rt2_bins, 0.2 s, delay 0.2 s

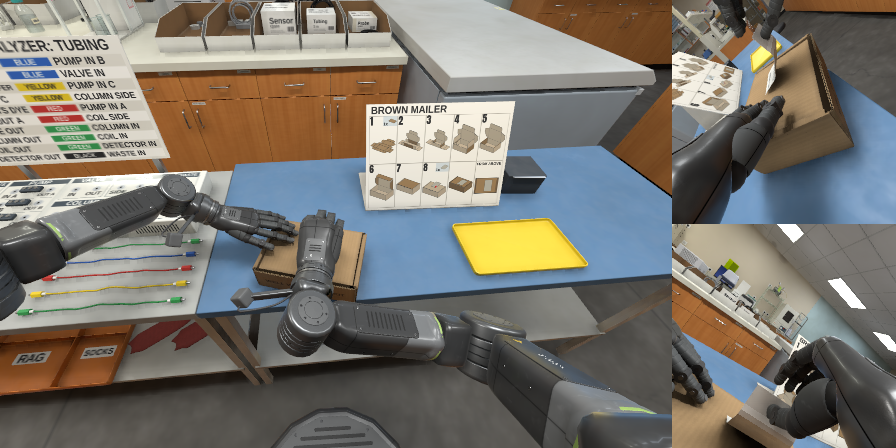R 453 19 964, 70 -9 -71, 70 -9 71, 23, tips 15 27 125, 22 65 126, 4 65 125, -13 65 122, -27 67 109. L 516 175 844, 1 -18 -98, -2 98 -18, 29, tips 55 -104 75, 27 -144 97, 4 -153 101, -18 -145 98, -40 -123 85. Base. Head -3 46. Camera 87 -2 1398, 67 -4 -74, -5 -100 0

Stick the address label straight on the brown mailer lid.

0 127 128 129 128 128 128 193 128 128 128 128 128 128 128 128 128 128 128 128 128 128 128 128 128 128 128 128 128 178 128 128 128 128 128 128 128 129 131 128 128 128 128 128 128 128 128 128 128 128
